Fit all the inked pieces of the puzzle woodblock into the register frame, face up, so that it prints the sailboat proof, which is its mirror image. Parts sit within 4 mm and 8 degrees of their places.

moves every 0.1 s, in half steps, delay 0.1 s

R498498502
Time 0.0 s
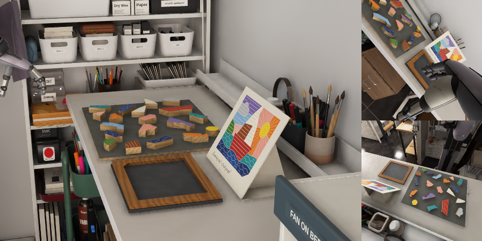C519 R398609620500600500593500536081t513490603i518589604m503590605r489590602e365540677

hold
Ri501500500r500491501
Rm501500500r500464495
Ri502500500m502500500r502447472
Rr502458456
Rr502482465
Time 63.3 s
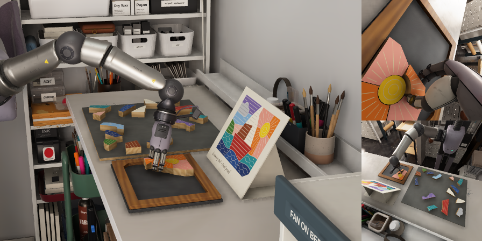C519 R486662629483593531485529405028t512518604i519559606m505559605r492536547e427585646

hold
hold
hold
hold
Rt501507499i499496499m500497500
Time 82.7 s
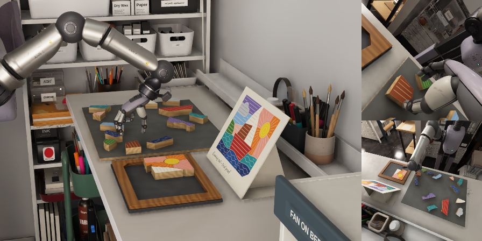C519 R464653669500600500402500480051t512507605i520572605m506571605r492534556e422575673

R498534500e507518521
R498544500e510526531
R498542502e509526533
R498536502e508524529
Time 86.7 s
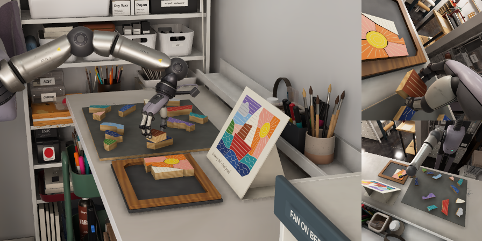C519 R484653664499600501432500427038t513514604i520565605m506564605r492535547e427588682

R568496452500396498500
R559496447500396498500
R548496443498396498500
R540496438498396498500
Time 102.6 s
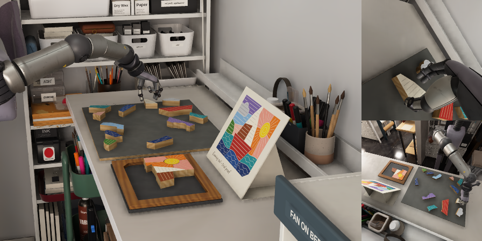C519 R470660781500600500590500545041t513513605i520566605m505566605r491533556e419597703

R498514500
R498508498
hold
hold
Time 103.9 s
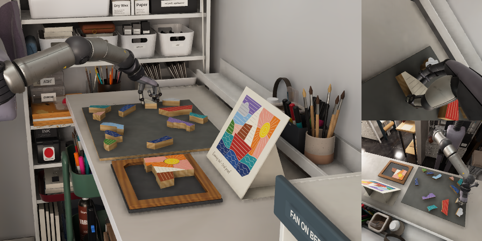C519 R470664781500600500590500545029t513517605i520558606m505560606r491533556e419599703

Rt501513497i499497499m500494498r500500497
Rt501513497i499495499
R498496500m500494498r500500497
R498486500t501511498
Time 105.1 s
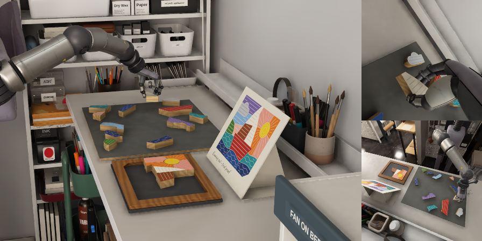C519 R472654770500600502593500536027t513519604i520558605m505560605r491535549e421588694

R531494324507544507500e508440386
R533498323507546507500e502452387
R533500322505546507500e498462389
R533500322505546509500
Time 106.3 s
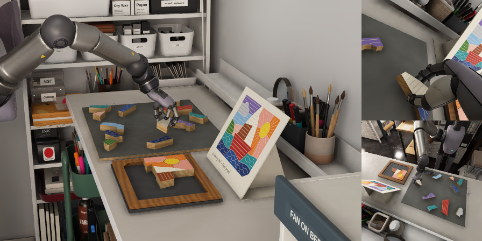C519 R489652686493599515592512464027t513519604i520558605m505560605r491535547e418574642

R532500326504544512500e486528429
R532498326502544512500e489532439
R532498326502544512500e497538448
R534500325502544514500e504544459
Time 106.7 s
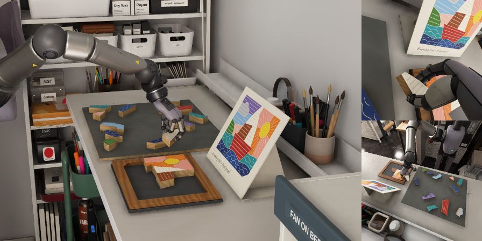C519 R495652657491597520580519443027t513519604i520558605m505560605r491535547e416578630

R532500328502544514500e512548470
R529502338502540514500
R526506357502536512500
R519508390501526508500
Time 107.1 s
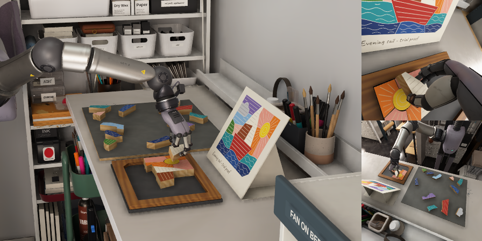C519 R500653629488596525562526426027t513520604i520558605m505560605r491535547e417586624

R514510425499518504500
R506506459498510502500
hold
hold
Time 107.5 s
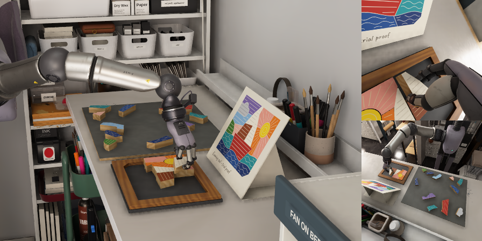C519 R503654614487596527551529419027t513520604i520558605m505560605r491535547e421592625

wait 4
R498498502
R499498504
hold
hold
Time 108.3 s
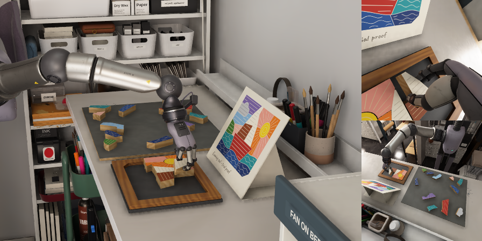C519 R503655613487596526550529419027t513520604i520558605m505560605r491535547e421592625

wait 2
R499502504500502500500
R499508506500504502500
R499512506
R499512504
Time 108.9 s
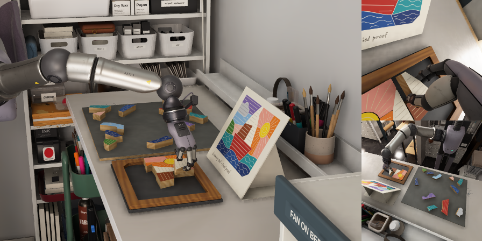C519 R503655614487596526550529418027t513520604i520558605m505560605r491535547e422592625

R498510502
R498512500
R498512500
R498512502
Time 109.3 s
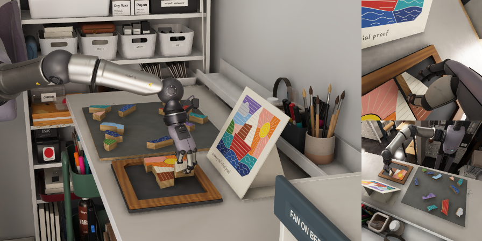C519 R503658614487595527549530418027t513520604i520558605m505560605r491535547e422593626

R498510502
R498510502
R496508499
R495504497
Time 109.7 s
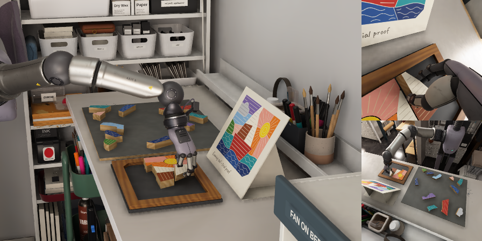C519 R503660614487595527549530418027t513520604i520558605m505560605r491535547e423594626

R495502497
hold
R498502498
R498506500
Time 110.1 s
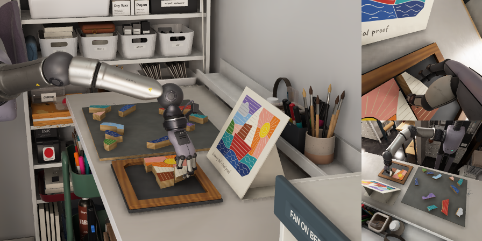C519 R503661614487595527549530418027t513520604i520558605m505560605r491535547e423594626

R498506502
R499504506
hold
R497500507
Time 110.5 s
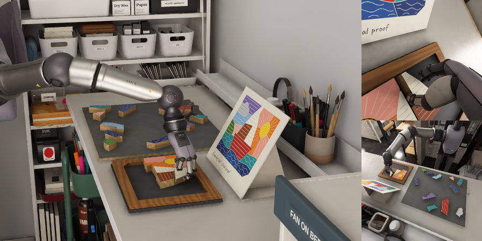C519 R503662614487595527549530418027t513520604i520558605m505560605r491535547e423595626

hold
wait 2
Rt501508498i500496499r500501500
Rt500503500i500499500m500498500r500501500
Rt500499500i500501500m500501500r500499500
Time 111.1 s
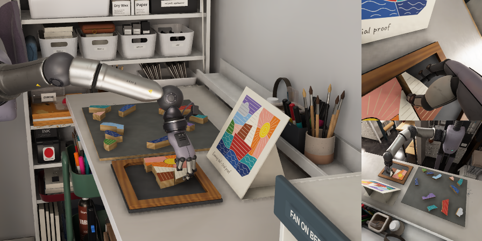C519 R503662614487595527549530418027t513519604i520558605m505560605r491536547e423595626

Rt500498500i500502500m500502500r500499500
Rt500497500i500504500m500504500
Rt500496500i500505500m500504500
Ri500505500r500499504
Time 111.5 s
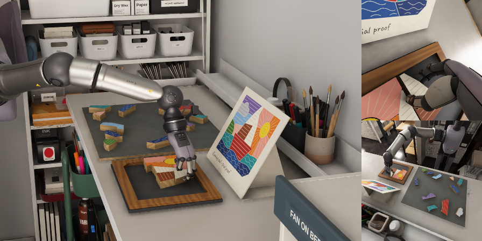C519 R503662614487595527549530418032t513517605i520560605m506563605r491535547e423595626

Rm500501500
Rr500499505
Rr500500505
hold
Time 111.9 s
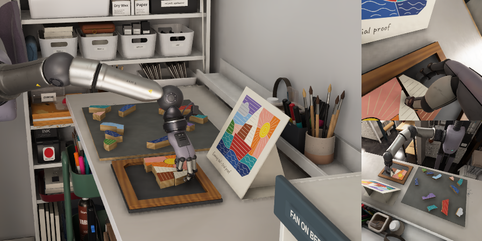C519 R503662614487595527549530418039t513514605i520565605m506565605r491534551e423595626

R497496505r500500502
R493494509
R492494511
R492496511
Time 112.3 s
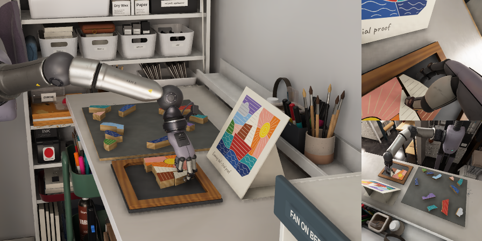C519 R503662615487595527549530418039t513514605i520565605m506565605r491534555e423594626

hold
hold
R498496502
R500492500
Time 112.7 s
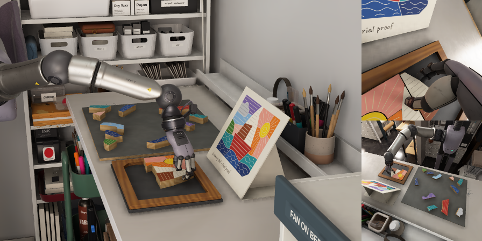C519 R502662616487595527549530418039t513514605i520565605m506565605r491534555e422593625

hold
hold
hold
hold
R498482502t500493500i500507500m500507500
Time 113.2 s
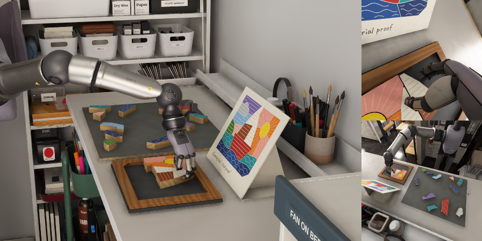C519 R502661616487595527549530418039t513514605i520565605m506565605r491534555e422593626

R496466503
R497454508500500498500
R499450518e492484499
R501456546497500494500
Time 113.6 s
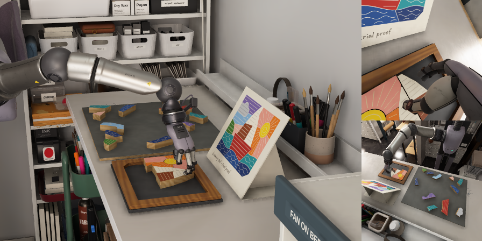C519 R502656616487596527549529418052t513507605i520571605m506572605r491534555e421592626

R503464578497500492500
R505476619494500489500
R505486649494500487500
R506494669492498485500e514464571
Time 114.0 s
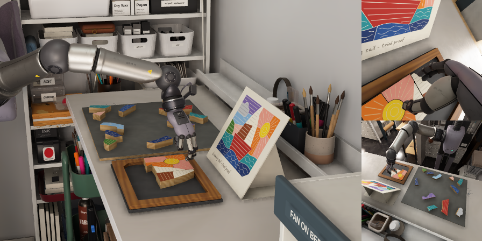C519 R503651629492597525550525417052t513507605i520572605m506572605r491534555e421587628

R505498675492498483500
R505500679492498483500
R505498679493498483500
R506498681494500485500e520496614
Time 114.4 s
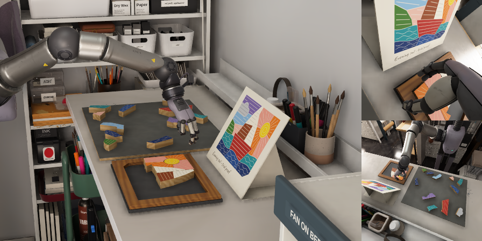C519 R505651657500598520553516417052t513507605i520572605m506572605r491534555e423581642

R506498681494498485500e519508619
R507498679492498483500e516520625
R507500677492498483500e510532628
R504500667494498485500e507542622
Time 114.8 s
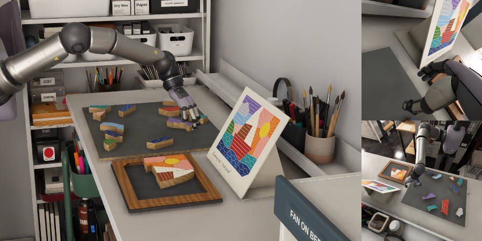C519 R507651686509598515554508417052t513507605i520572605m506572605r491534555e427581661

R503500649494498487500e502548611
R500502615496500488500e500544587
R499502581497500492500
R498502545
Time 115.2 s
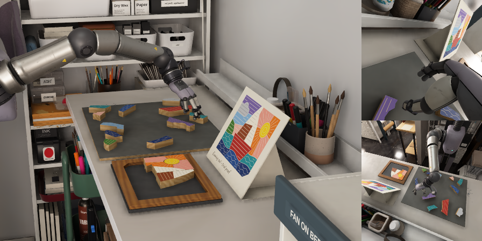C519 R509651708516598512555501416052t513507605i520572605m506572605r491534555e428588679

R499500520
hold
R498498502
hold
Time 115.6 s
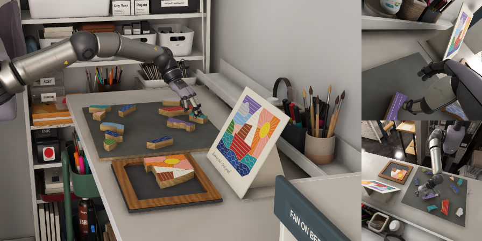C519 R509652712517598512555500417052t513507605i520572605m506572605r491534555e427591684

hold
B500503500
B500514500
B500528500
B501541500
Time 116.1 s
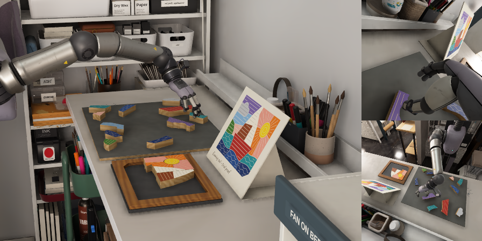C519 R508652715517598512555501417052t513507605i520572605m506572605r491534555e427591686

B501550500
B501557500
B501559500
B501556500
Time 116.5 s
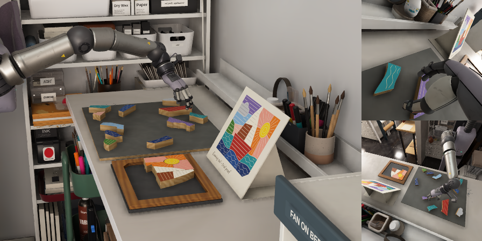C519 R501652738517598512555500417052t513507605i520572605m506572605r491534555e421591707

B500549500
B500540500
B500528500
B500514500
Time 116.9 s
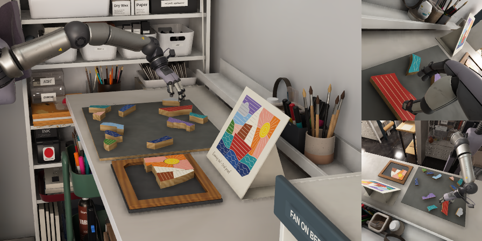C519 R495651758517598511555500417052t513507605i520572605m506572605r491534555e415591727

hold
hold
hold
hold
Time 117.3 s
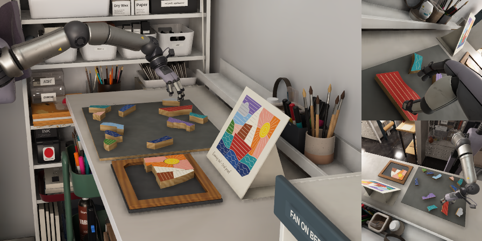C519 R495652759517598512555500417052t513507605i520572605m506572605r491534555e414591731

hold
hold
hold
R498508500
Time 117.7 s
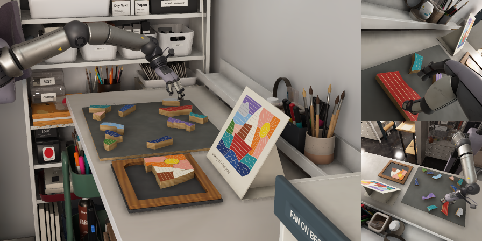C519 R495652759517598512555500417052t513507605i520572605m506572605r491534555e414591731

R498518502
R501530506
R503538506
R505540505
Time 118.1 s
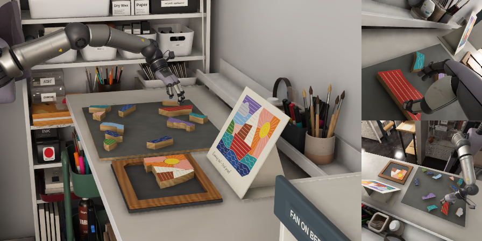C519 R495655760517598512555500417052t513507605i520572605m506572605r491534555e414593731

R505538505
R503534506
R503528506
R503520504
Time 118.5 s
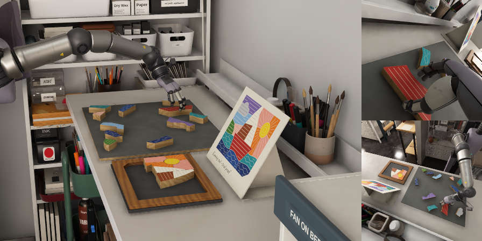C519 R496661760517598512555500417052t513507605i520572605m506572605r491534555e415598733

R500514502
hold
R498502500
hold
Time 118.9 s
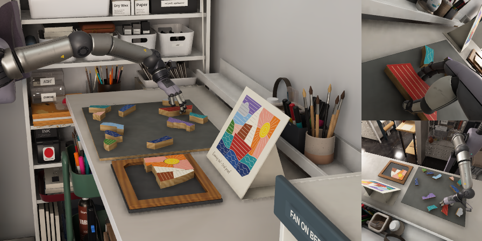C519 R497664761517598512555500417052t513507605i520572605m506572605r491534555e415600734

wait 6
R498498498t500505500i500495500m500495500
hold
Rt500505500i500495500m500495500
Rt500504500i500495500m500495500
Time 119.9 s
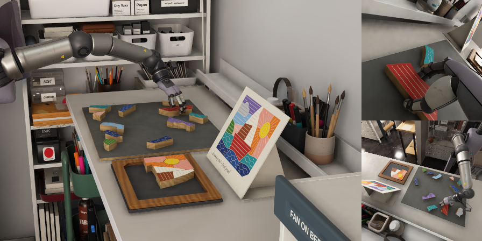C519 R497664760517598512555500417046t513510605i520568605m506569605r491534555e415600734

Rt500504500i500495500m500495500
Rt500499500i500501500m500495500
Rt500501500i500499500m500499500
Rt500506499i500497499m500498499r500500499
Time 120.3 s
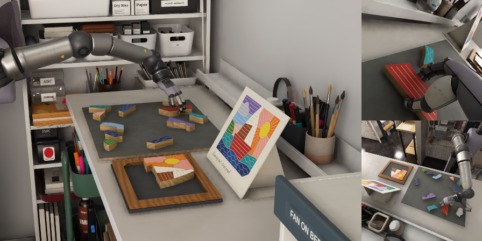C519 R497664760517598512555500417042t513510605i520566605m506564606r491534555e416600734

Rt501512498i499494499m500497498r500500497
Rt501513498m500495498
R496490501i499494500m499494499r500500498
R496480501r500500498
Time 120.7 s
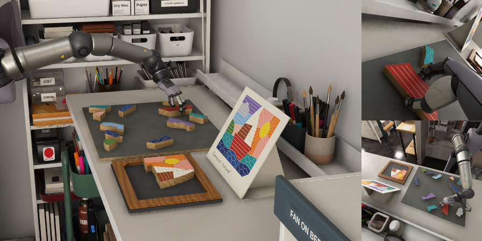C519 R497664760517598512555500417039t513513604i520565605m506564605r491534552e416600734

R495466497500502500500i500493499r500500498
R495458491500504500500r500500498
R486452474502514500500
R476450445502528500500r500501498
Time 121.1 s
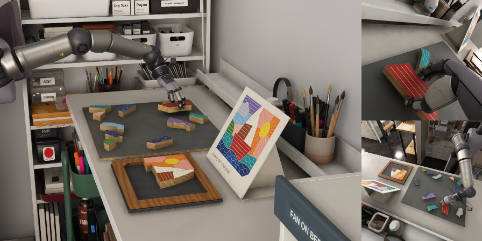C519 R496659760517598511554500416039t513512604i520565605m505564605r491534550e415598733

R461454409504548501500e495436448
R448466374505566503500e490434431
R438480351507578503500r500501498e493440420
R432490338508584501500e490444415
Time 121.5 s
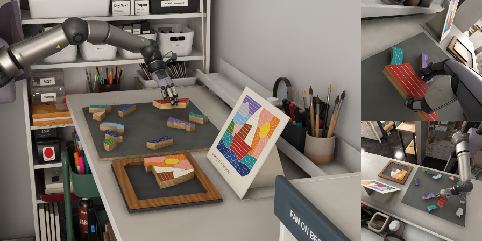C519 R491653744519598509530503405039t513512604i520565605m505564605r491535548e414588726

R430496334508586501500e487452409
R430498332508588501500e484460405
R430498332510588499500e482468404
R430498332510588499500e478472400
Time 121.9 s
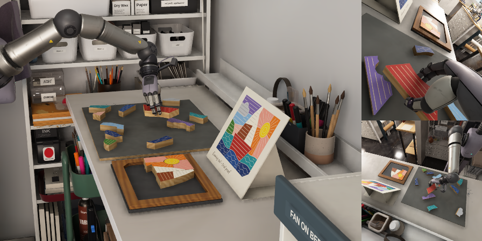C519 R480652718523597504482508402039t513512604i520565605m505564605r491536547e412579711

R430498332512588496500e473478397
R428500333512588496500e469484393
R431500340511584494500e465492398
R437500354511576494500e465496410
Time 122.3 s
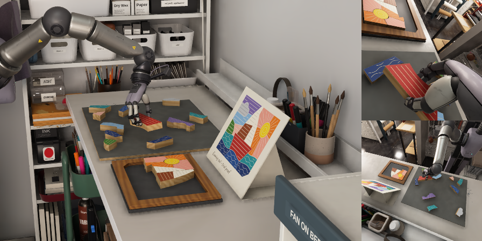C519 R470652690526597499439515422039t513512604i520565605m505564605r491536547e408575695

R449500382509562495500e471494438
R461500413508546497500e479492469
R474498445504530497500e488492490
hold
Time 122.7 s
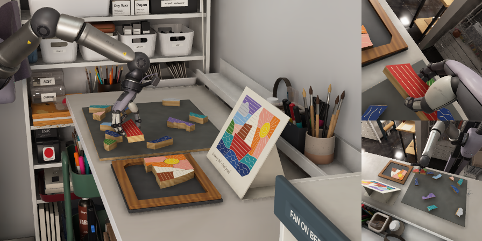C519 R462653671527596495417521448039t513512604i520565605m505564605r491536547e402574683

hold
hold
hold
Rt500512499m500494499r500501500
hold
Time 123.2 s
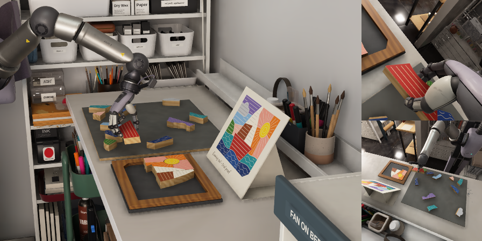C519 R461652668528596494415522452039t513512604i520565605m505564605r491536547e402573683

hold
hold
hold
hold
R498498502 B500497500
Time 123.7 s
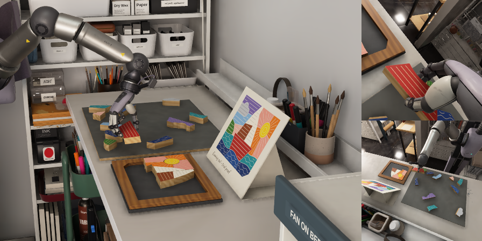C519 R461652668528596494415522452039t512512605i520564605m505563605r491537547e402573683

B500487500
R500498500 B500474500
B500462500
B500451500
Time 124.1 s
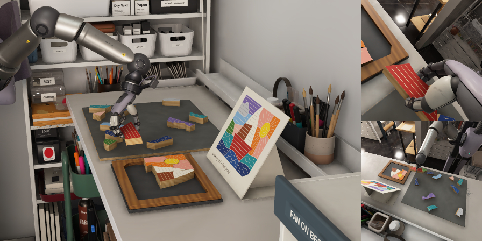C519 R463652662528596494415522452039t512512605i520564605m505563605r491537547e403573678

B501444499
B501440499
B500439500
B500441500
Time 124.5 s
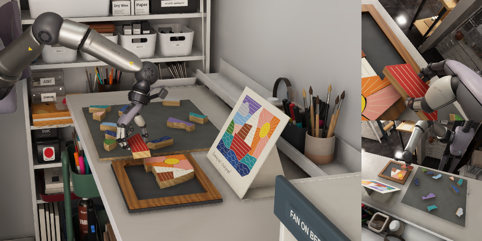C519 R471652637528596494415522452039t512512605i520564605m505563605r491537547e410573655

B500446500
B500455500
B500466500
B501478499
